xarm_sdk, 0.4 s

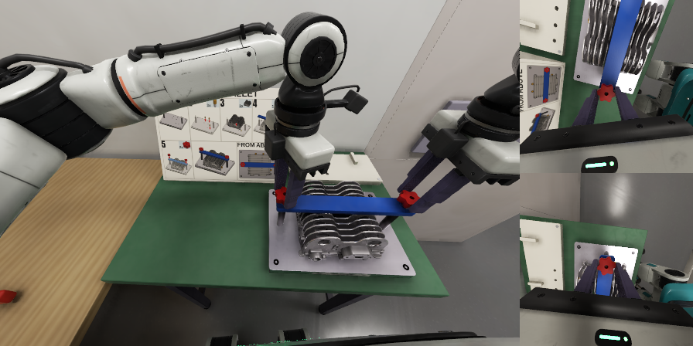R 346 -345 159, 1 0 -100, -99 14 -1, 40. L 376 -76 158, 0 0 -100, -96 -29 0, 40. Base. Head -4 46. Camera 151 -5 460, 70 -5 -72, -7 -100 0
right.set_servo_cartesian([346.4, -344.7, 158.7, -179.7, -0.2, -98.2])
right.set_gripper_position(266)
left.set_servo_cartesian([375.5, -75.9, 158.4, -180.0, 0.0, -73.1])
left.set_gripper_position(264)
base.move(0.0, 0.0, 0.0)
head.move(-4.1, 45.8)

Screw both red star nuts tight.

right.set_servo_cartesian([346.3, -345.5, 158.7, -179.7, -0.3, -99.2])
right.set_gripper_position(205)
left.set_servo_cartesian([375.5, -76.9, 157.4, -180.0, 0.0, -46.0])
left.set_gripper_position(331)
base.move(0.1, -0.1, 0.0)
